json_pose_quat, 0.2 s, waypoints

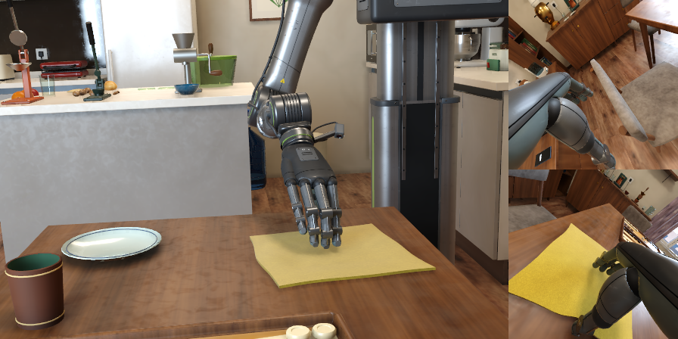R 541 -368 22, 11 1 -99, 98 15 11, 111, tips 18 -9 147, 25 119 150, 5 121 149, -15 121 145, -33 120 124. L 728 266 198, 0 0 -100, -100 0 0, 114, tips 18 13 147, 25 -124 148, 5 -124 149, -15 -125 145, -33 -123 122. Camera 1608 -524 368, -98 4 -21, 5 100 -4
{"right": {"position": [0.541, -0.368, 0.022], "rotation": [0.038, 0.651, 0.757, 0.041], "gripper": 0.111, "thumb": [0.018, -0.009, 0.147], "index": [0.025, 0.119, 0.150], "middle": [0.005, 0.121, 0.149], "ring": [-0.015, 0.121, 0.145], "little": [-0.033, 0.120, 0.124]}, "left": {"position": [0.728, 0.266, 0.198], "rotation": [0.000, 0.707, -0.707, -0.001], "gripper": 0.114, "thumb": [0.018, 0.013, 0.147], "index": [0.025, -0.124, 0.148], "middle": [0.005, -0.124, 0.149], "ring": [-0.015, -0.125, 0.145], "little": [-0.033, -0.123, 0.122]}}

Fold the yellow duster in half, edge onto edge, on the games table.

{"right": {"position": [0.538, -0.369, 0.023], "rotation": [0.051, 0.650, 0.756, 0.058], "gripper": 0.100, "thumb": [0.017, -0.001, 0.148], "index": [0.025, 0.115, 0.150], "middle": [0.005, 0.116, 0.149], "ring": [-0.015, 0.116, 0.145], "little": [-0.033, 0.117, 0.126]}, "left": {"position": [0.728, 0.266, 0.197]}}
